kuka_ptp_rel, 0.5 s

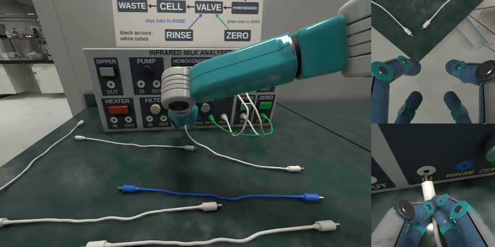R joints 77 15 -87 66 -150 68 51, 634 -42 61, 73 -12 -67, -58 -62 -52, 0, tips 0 -1 121, 6 0 125, 0 8 122, -9 0 123. L joints 93 87 -61 126 -62 99 -26, 331 299 335, 0 0 -100, 0 -100 0, 40, tips 0 27 123, 27 0 123, 0 -27 123, -27 0 123. Torso joints 434. Base. Head -5 26. Camera 169 -7 278, 90 -7 -44, -8 -100 0

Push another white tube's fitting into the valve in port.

R: PTP_REL {A1 0.23, A2 -1.30, A3 0.46, A4 -2.63, A5 0.60, A6 0.42, A7 -0.03}
L: GRIP(40.6)
